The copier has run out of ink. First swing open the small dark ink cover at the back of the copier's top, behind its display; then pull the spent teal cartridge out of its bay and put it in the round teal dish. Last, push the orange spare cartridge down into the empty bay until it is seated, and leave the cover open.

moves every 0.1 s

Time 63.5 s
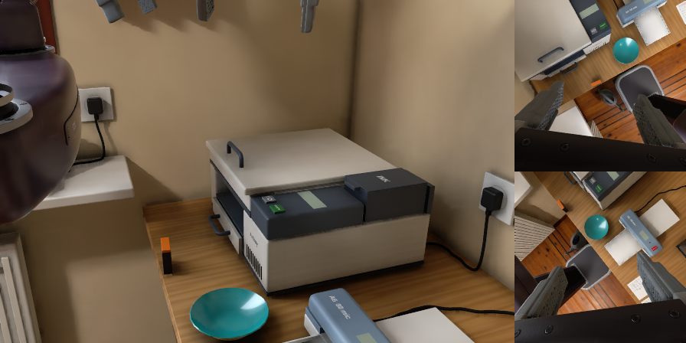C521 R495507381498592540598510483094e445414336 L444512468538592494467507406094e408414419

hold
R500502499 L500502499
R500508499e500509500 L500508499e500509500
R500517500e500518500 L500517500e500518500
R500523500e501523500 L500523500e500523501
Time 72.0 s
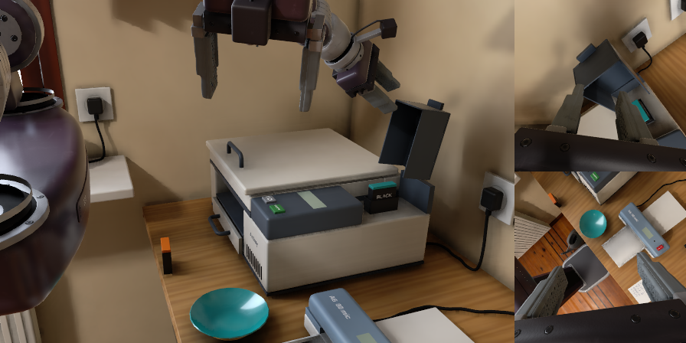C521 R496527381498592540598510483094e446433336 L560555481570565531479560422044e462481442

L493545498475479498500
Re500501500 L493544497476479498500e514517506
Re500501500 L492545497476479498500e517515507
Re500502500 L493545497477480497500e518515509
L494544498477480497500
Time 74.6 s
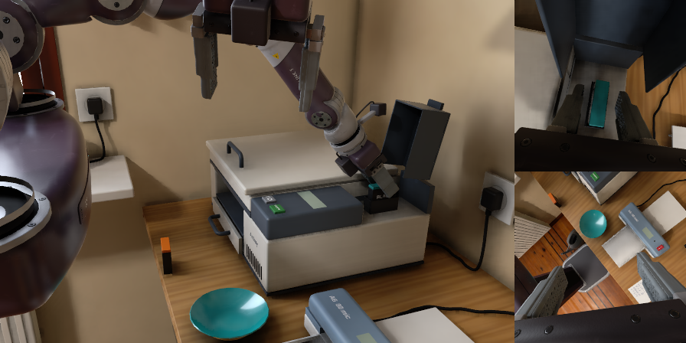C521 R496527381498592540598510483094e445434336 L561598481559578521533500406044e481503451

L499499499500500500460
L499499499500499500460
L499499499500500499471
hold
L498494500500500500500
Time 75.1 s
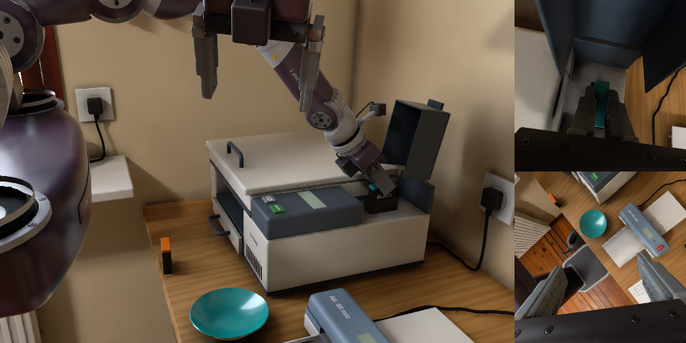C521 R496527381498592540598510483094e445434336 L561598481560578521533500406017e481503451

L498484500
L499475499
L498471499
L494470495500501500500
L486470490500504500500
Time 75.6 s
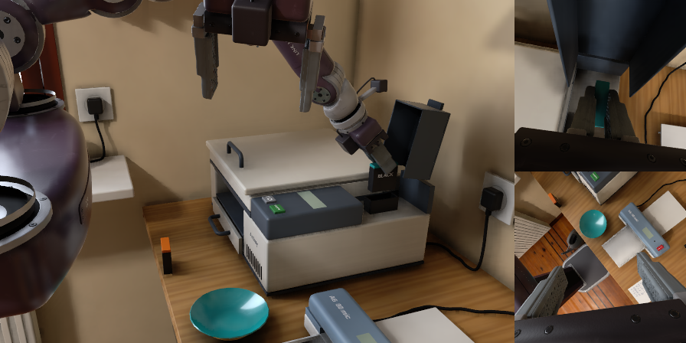C521 R496527381498592540598510483094e445434336 L560585480560578520532500405017e480492450

L476476482500509500500
L463487473500513500500
L455497467500516501500
L453501465500517501500
Re501501500 L453502465500517501500e487480500
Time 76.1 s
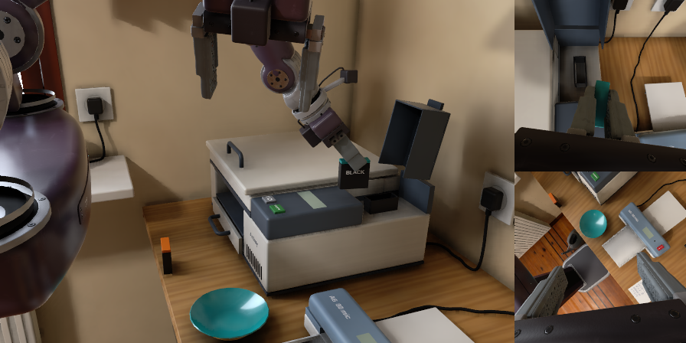C521 R496527381498592540598510483094e445434336 L541580466563577506508501400017e471477448

L453501465499518501500
L454501465499518501500
L454502465499518500500
L453501466499519500500
L452501466500519501500
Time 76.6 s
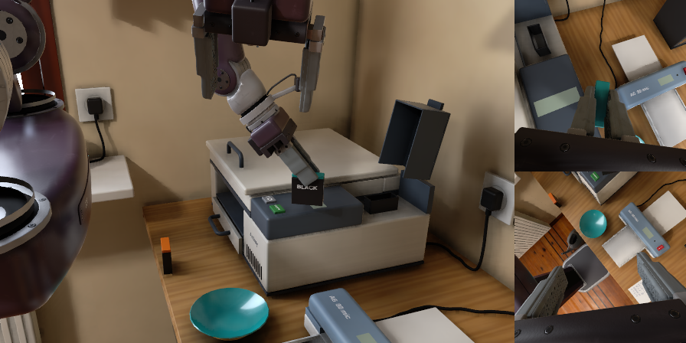C521 R496527381498592540598510483094e445434336 L519580450562577487479501402017e463469448

L453504466500519501500
L454508466499519500500
L456517468499519500500
L460527472500517501500
L467537477500515501500
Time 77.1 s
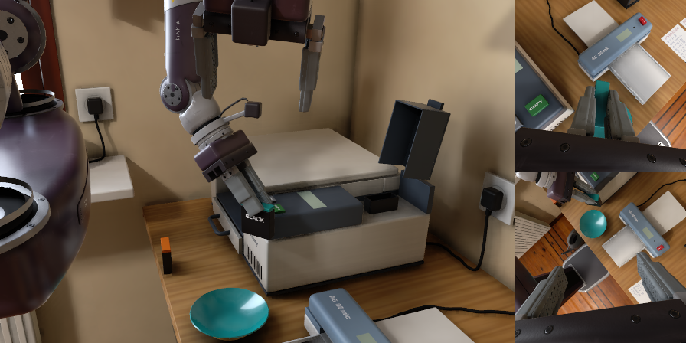C521 R496527381498592540598510483094e445434336 L495589432553578467446501416017e461472450

L474543482499512500500
L479547485500510500500
L481547488500509500500
L484542490500508500500e512545509
Re501501500 L487534492501506500500e508537505
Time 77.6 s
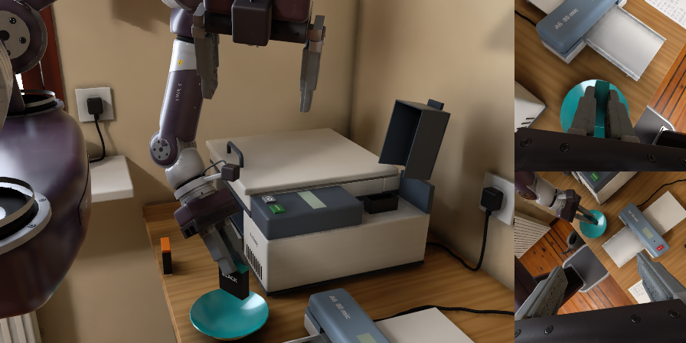C521 R496527381498592540598510483094e445434336 L486611425547577457433499426017e468497455

L491522494501504500500
L495509497
L498501499
hold
hold
L499507501
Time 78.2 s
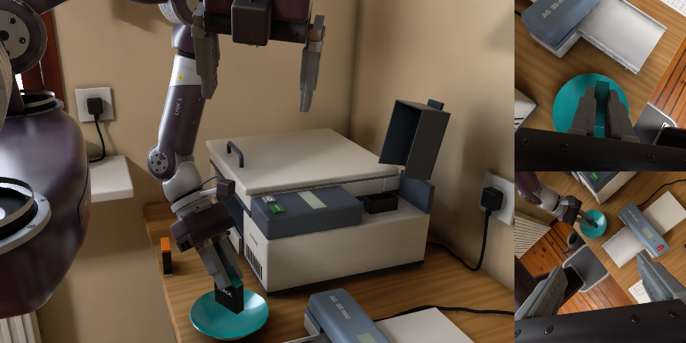C521 R496527381498592540598510483094e445434336 L484617424545578456431500428017e469503455

L499515503
L499518503
L498517503
L498517503
L498516503
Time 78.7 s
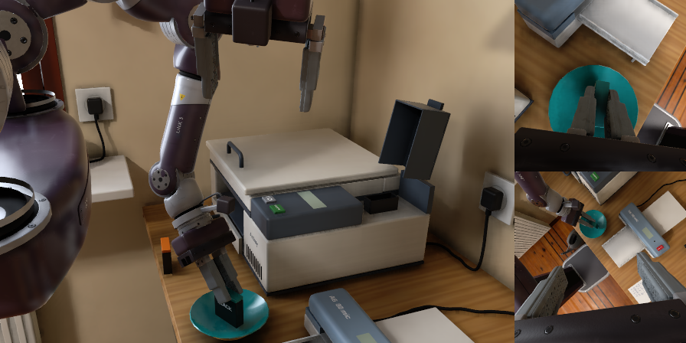C521 R496527381498592540598510483094e445434336 L484626425545577456430500428017e469513458

L499510502
hold
hold
hold
L499503500501500501527
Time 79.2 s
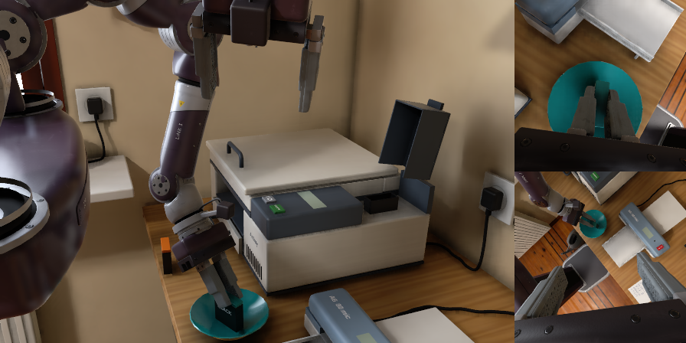C521 R495527380498592540598510483094e445434336 L483628426546577456430500428017e468515458

hold
hold
hold
L499496499
L498485500
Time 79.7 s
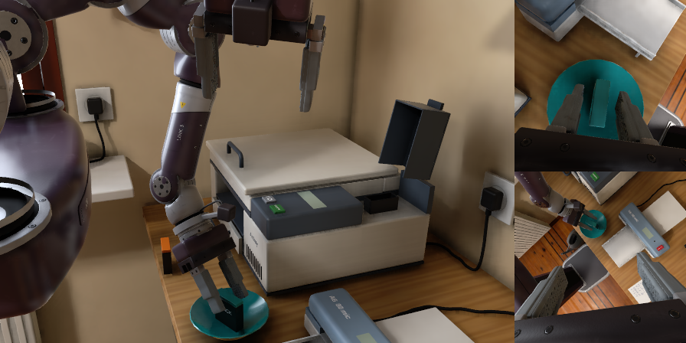C521 R496527381498592540598510483094e445434336 L483629426545578456430500428044e469515458

L497473503
L494467506
L489468511500502500500
L481479522500506500500
L474492533499509500500
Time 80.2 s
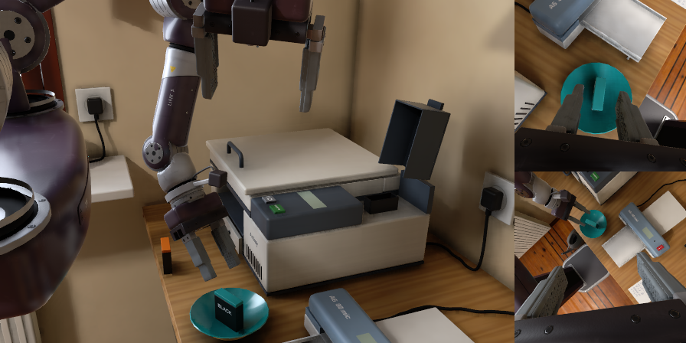C521 R496527380498592540598510483094e445434336 L479614431544578455428501431044e463501465

L469500540499511500500
L467503542500511501500
L467504542501511501500
L468504541501511501500
L468504541500511501500
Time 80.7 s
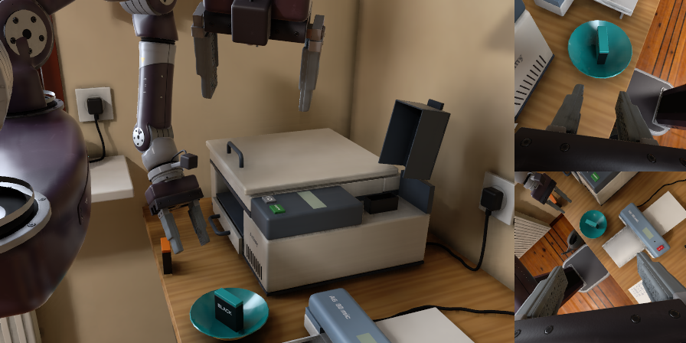C521 R496527381498592540598510483094e445434336 L465615450536577448417501444044e444501486

L468504540500511501500
L468505540501511501500
L470504538501511501500
L474503531501509501500
L480502523501507501500
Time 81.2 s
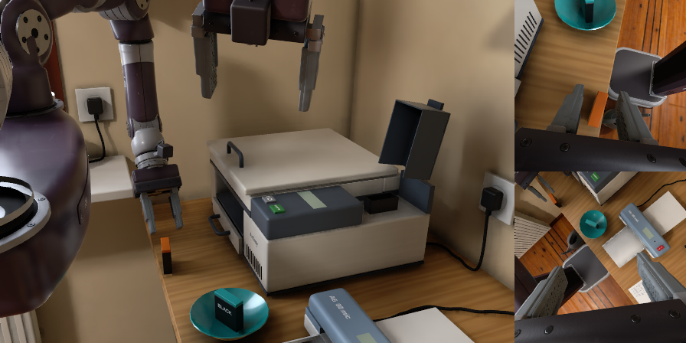C521 R495527381498592540598510483094e445434336 L448617472525577442408501462044e430504496

L489501513
L496500504500502501500
hold
hold
L502510495501503501500
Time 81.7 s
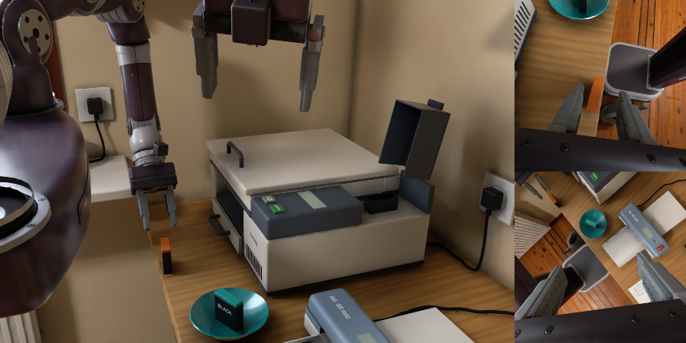C521 R496527381498592540598510483094e445434336 L445618475522577441406500466044e429505497

L504521491501506500500
L506525489500507500500
L506521491500507500500
L503512494
L500504497
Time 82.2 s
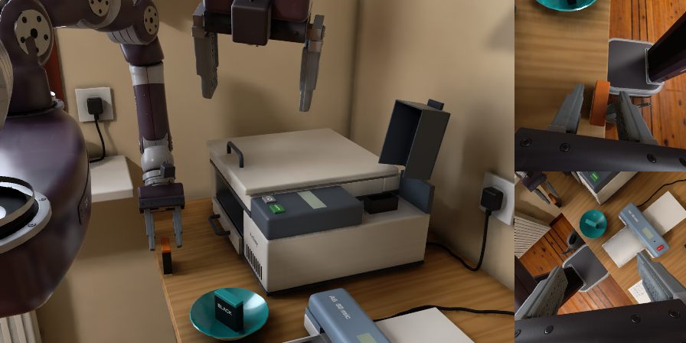C521 R496527381498592540598510483094e445434336 L448628471515577438403500476044e435515495

hold
hold
L500499499500500500460
L500499499500500500460
L500499499500500500473
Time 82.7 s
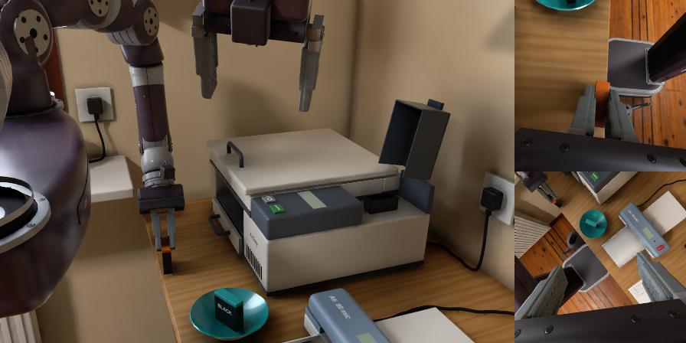C521 R496527381498592540598510483094e445434336 L447629471515577439403500476018e435515495

hold
L500496499
L500483499
L501469499501499500500
L508460499501492500500
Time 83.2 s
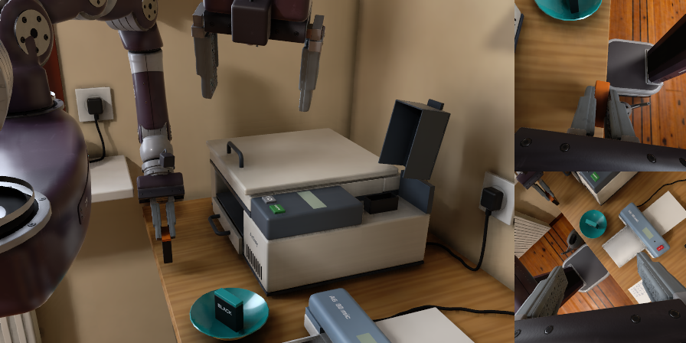C521 R496527381498592540598510483094e445434336 L448622472516578440403500475017e435508495

L515457499500484500500
L520459500499479500500
L523462501499476500500
L525464501500474500500
L525464502501474500500
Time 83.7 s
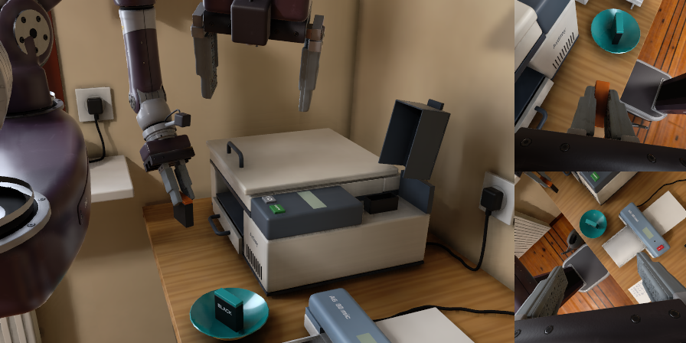C521 R496527381498592540598510483094e445434336 L460600473538579452422499437017e434487490

L524464501500474500500
L524464502500474500500
Re500500499 L524464502500475500500e504465479
L526465503501475500500
L532468503501475500500
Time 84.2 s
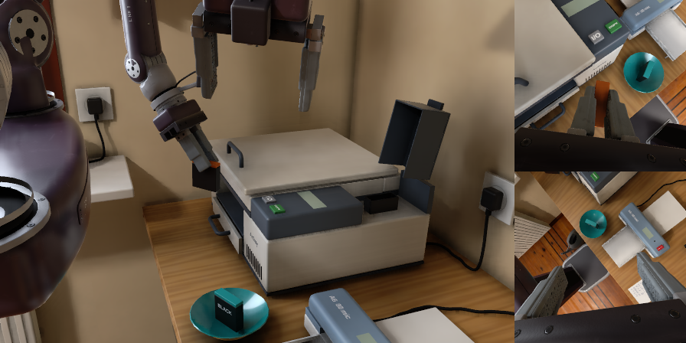C521 R496527381498592540598510483094e445434336 L473582475553581476459500409017e435468478

L539472502500475500500
L547480501500479499500
L552489500500482499500
L555497500501486499500
L555501500501488499500
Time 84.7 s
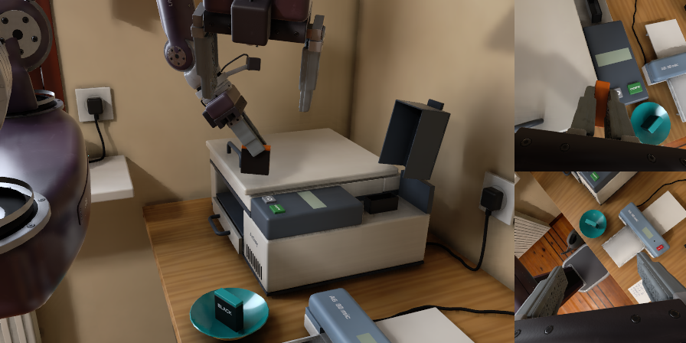C521 R496527381498592540598510483094e445434336 L499576476558581495491500400017e448462464

L555503500500489499500
L555503500500490499500
L555503500500490499500
L555502500501489499500
L554502499501489499500
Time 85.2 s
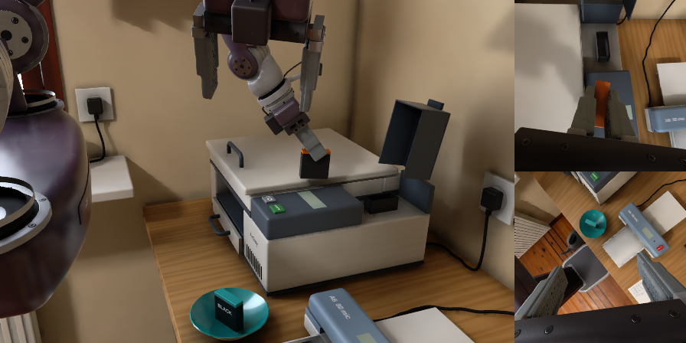C521 R496527381498592540598509483094e445434336 L525578477558581505509499400017e463470456

L554503499501490499500
L552504501500490499500
L547506503501491499500
L540509506501492497500
L534512508501493496500
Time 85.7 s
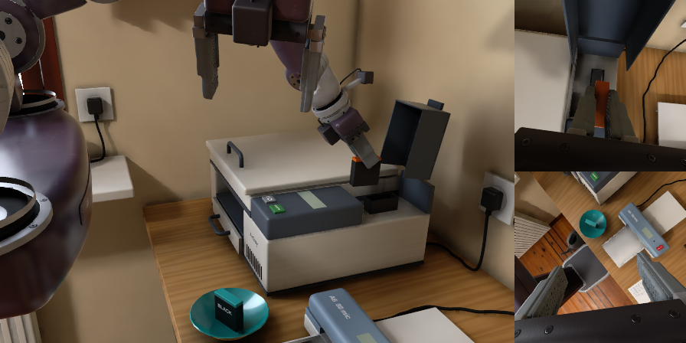C521 R496527381498592540598510483094e445434336 L551583477557581515526500404017e476482451

L528514509502494496500
L523514510502495496500
L514509507
hold
hold
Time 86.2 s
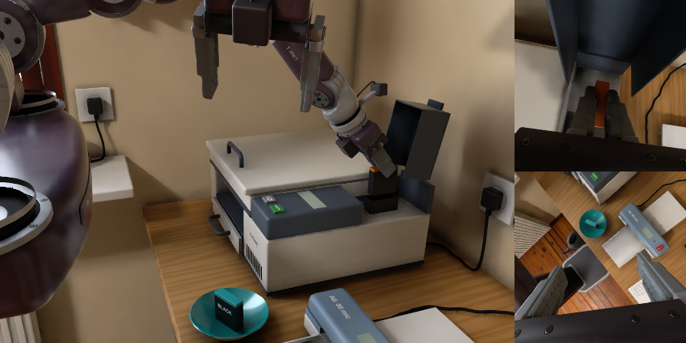C521 R496527381498592540598510483094e445434336 L560588481559578521533500406017e480494450

hold
hold
hold
hold
L498500499
hold
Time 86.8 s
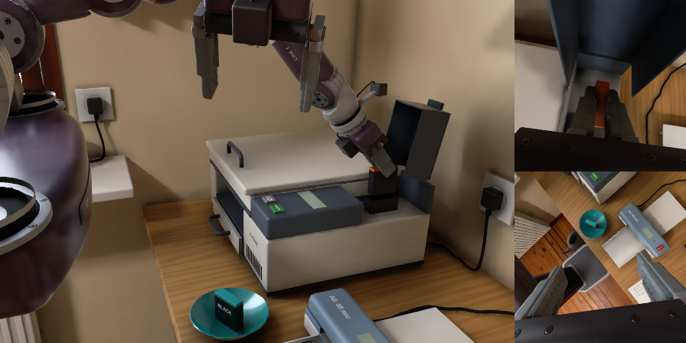C521 R496527381498592540598510483094e445434336 L560589481559578521533500406017e480494450

hold
hold
L499502499
L500505499
L500507500
L499507500
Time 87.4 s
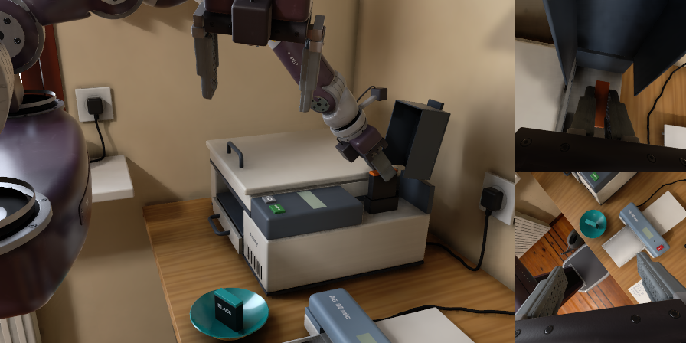C521 R496527381498592540598510483094e445434336 L561591481559578521533500406017e480496450

L499510500
L499512499
L499512499
L499511499
L499509500
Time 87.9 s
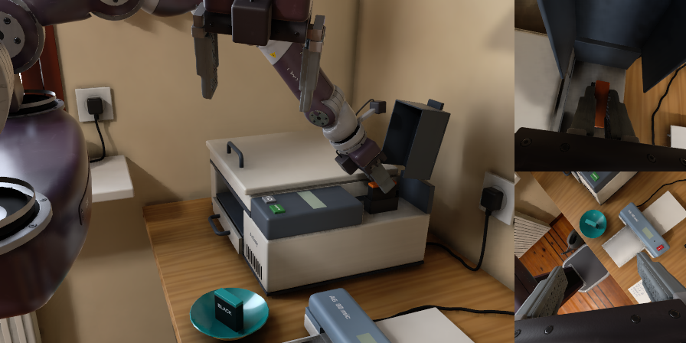C521 R496527381498592540598510483094e445434336 L561598481559578521533500406017e480502450

L499507500
L499503500
hold
hold
L499502500500499500527
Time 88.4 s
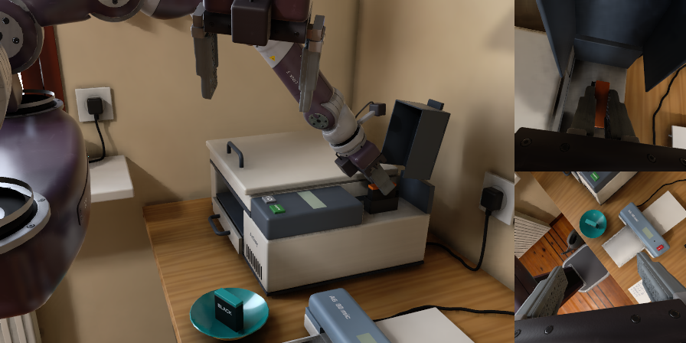C521 R496527381498592540598510483094e445434336 L561598481559578521533500406018e480504451

L498498499
L495486498
L488475496
L480468493500500501500
L474465490
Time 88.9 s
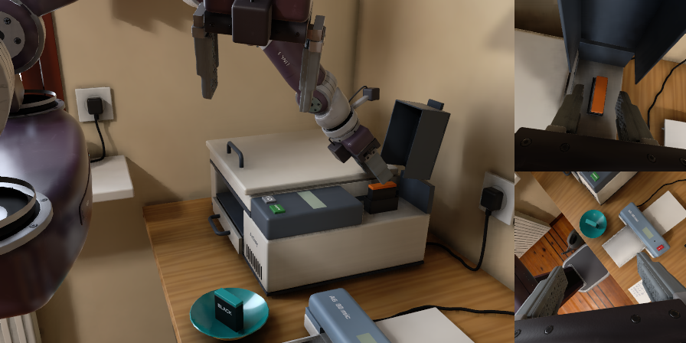C521 R496527381498592540598510483094e445434336 L555588479559578521534500406044e476496449

L468468488499500503500
L464471487498501504500
L464474488498501505500
L466477488498500505500
L470481489
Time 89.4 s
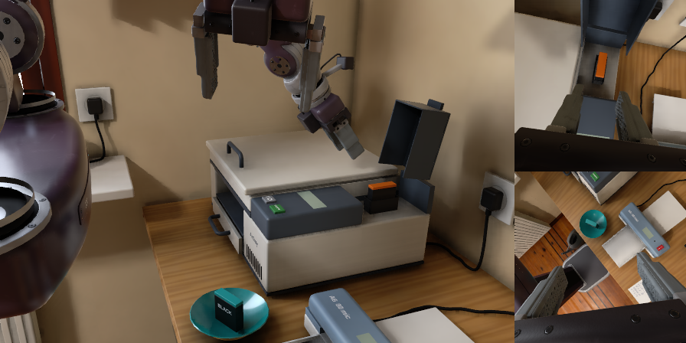C521 R496527381498592540598510483094e445434336 L539574473555582519533500406044e465476445

L477485491499500503500
L486492495
L494497498
hold
hold
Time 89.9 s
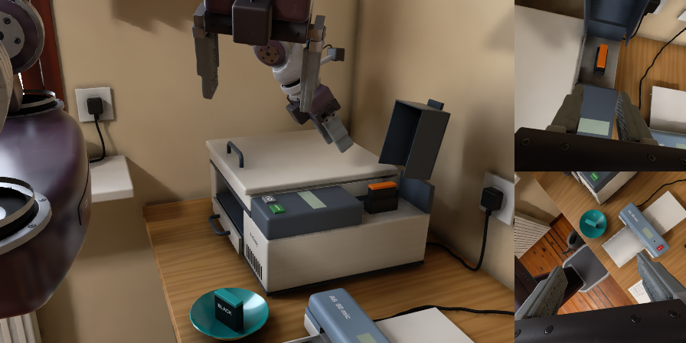C521 R496527381498592540598510483094e445434336 L534571472553583519533500406044e462470444

hold
hold
hold
hold
hold
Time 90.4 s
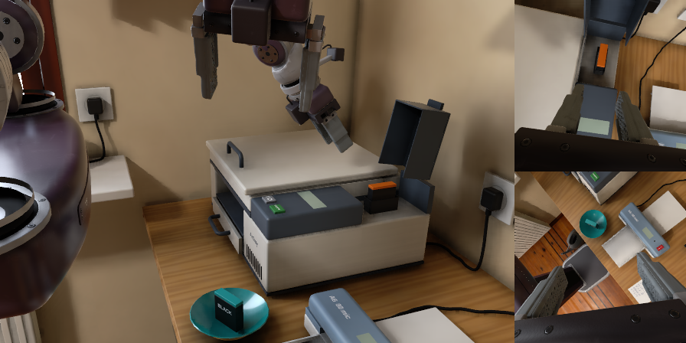C521 R496527381498592540598510483094e445434336 L534571472553583518533500406044e462470444

hold
hold
hold
hold
hold
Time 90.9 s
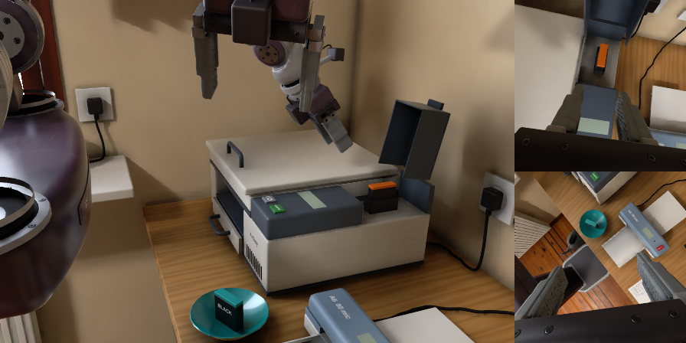C521 R496527381498592540598510483094e445434336 L534571472553583518533500406044e462470444

done
